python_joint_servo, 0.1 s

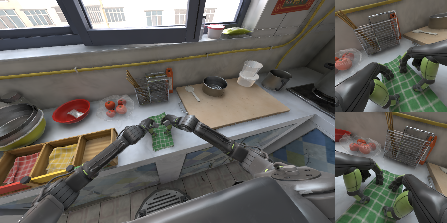R joints 20 34 -40 110 24 -56 54, 477 -101 18, 6 40 -91, 100 2 7, 48, tips 15 15 124, 23 78 125, 7 78 125, -10 41 66, -22 39 60. L joints 35 20 -61 101 14 -60 71, 478 -42 18, 4 -41 -91, -99 7 -7, 48, tips 16 -15 124, 24 -78 126, 7 -78 126, -10 -40 66, -22 -39 60. Torso joints 413. Base. Head -15 48. Camera 97 -21 600, 65 -17 -74, -26 -97 0
right.servo_j([0.341, 0.601, -0.690, 1.917, 0.425, -0.982, 0.941])
right.gripper.move(0.048)
right.move_thumb(0.015, 0.015, 0.124)
right.move_index(0.023, 0.078, 0.125)
right.move_middle(0.007, 0.078, 0.125)
right.move_ring(-0.010, 0.041, 0.066)
right.move_little(-0.022, 0.039, 0.060)
left.servo_j([0.609, 0.351, -1.069, 1.757, 0.247, -1.050, 1.233])
left.gripper.move(0.048)
left.move_thumb(0.016, -0.015, 0.124)
left.move_index(0.024, -0.078, 0.126)
left.move_middle(0.007, -0.078, 0.126)
left.move_ring(-0.010, -0.040, 0.066)
left.move_little(-0.022, -0.039, 0.060)
torso.move(0.413)
base.move(0.000, 0.000, 0.000)
head.move(-0.262, 0.837)

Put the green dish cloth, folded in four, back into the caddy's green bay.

right.servo_j([0.328, 0.600, -0.691, 1.918, 0.411, -0.973, 0.945])
right.gripper.move(0.023)
right.move_thumb(0.016, 0.036, 0.120)
right.move_index(0.023, 0.068, 0.124)
right.move_middle(0.006, 0.069, 0.123)
right.move_ring(-0.010, 0.041, 0.063)
right.move_little(-0.021, 0.039, 0.057)
left.servo_j([0.601, 0.353, -1.071, 1.765, 0.236, -1.053, 1.237])
left.gripper.move(0.028)
left.move_thumb(0.016, -0.032, 0.121)
left.move_index(0.023, -0.070, 0.124)
left.move_middle(0.006, -0.070, 0.123)
left.move_ring(-0.010, -0.040, 0.063)
left.move_little(-0.021, -0.039, 0.057)
head.move(-0.264, 0.837)
